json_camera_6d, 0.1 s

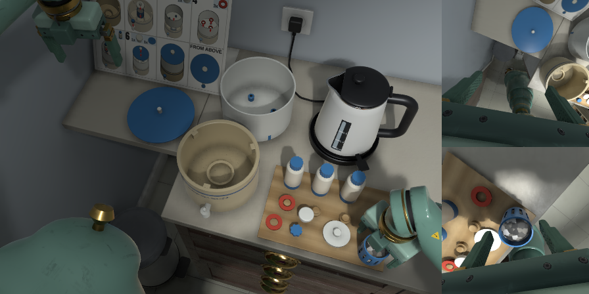R 336 212 837, 6 50 86, 53 72 -45, 80. L -264 -180 780, 6 50 86, 99 9 -12, 110. Camera 919, -6 -50 -86
{"right": {"position": [0.336, 0.212, 0.837], "rotation": [0.848, -0.480, 0.224, 0.526, 0.718, -0.455], "gripper": 0.080}, "left": {"position": [-0.264, -0.180, 0.780], "rotation": [0.141, -0.859, 0.492, 0.988, 0.093, -0.122], "gripper": 0.110}}

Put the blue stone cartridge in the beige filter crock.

{"right": {"position": [0.337, 0.219, 0.848], "rotation": [0.848, -0.480, 0.224, 0.527, 0.719, -0.453], "gripper": 0.080}, "left": {"position": [-0.264, -0.180, 0.780], "rotation": [0.141, -0.859, 0.491, 0.988, 0.093, -0.122], "gripper": 0.110}}
